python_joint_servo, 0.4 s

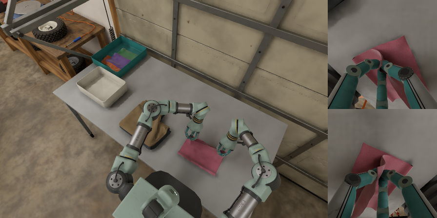R joints 109 14 -123 70 -81 101 11, 528 -105 892, -30 -1 -95, -95 -3 30, 0, tips 0 -11 148, 4 3 148, -5 4 148. L joints 102 18 -108 75 -97 109 18, 515 102 891, -30 -1 -96, 96 2 -30, 3, tips 0 5 149, 10 -8 148, -10 -7 148. Torso joints 272. Base. Camera 5 -57 1959, 45 33 -83, 58 -82 0
right.servo_j([1.896, 0.237, -2.150, 1.218, -1.414, 1.760, 0.187])
right.gripper.move(0.000)
right.move_thumb(0.000, -0.011, 0.148)
right.move_index(0.004, 0.003, 0.148)
right.move_middle(-0.005, 0.004, 0.148)
left.servo_j([1.780, 0.322, -1.882, 1.301, -1.687, 1.907, 0.314])
left.gripper.move(0.003)
left.move_thumb(0.000, 0.005, 0.149)
left.move_index(0.010, -0.008, 0.148)
left.move_middle(-0.010, -0.007, 0.148)
torso.move(0.272)
base.move(0.000, 0.000, 0.000)

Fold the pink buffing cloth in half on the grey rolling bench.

right.servo_j([1.826, 0.182, -2.178, 1.066, -1.407, 1.817, 0.072])
right.move_thumb(0.000, 0.002, 0.142)
right.move_index(-0.011, -0.006, 0.138)
right.move_middle(0.009, -0.005, 0.139)
left.servo_j([1.734, 0.276, -1.913, 1.179, -1.675, 1.930, 0.223])
left.gripper.move(0.000)
left.move_thumb(0.000, -0.009, 0.142)
left.move_index(-0.004, 0.002, 0.140)
left.move_middle(0.004, 0.002, 0.140)
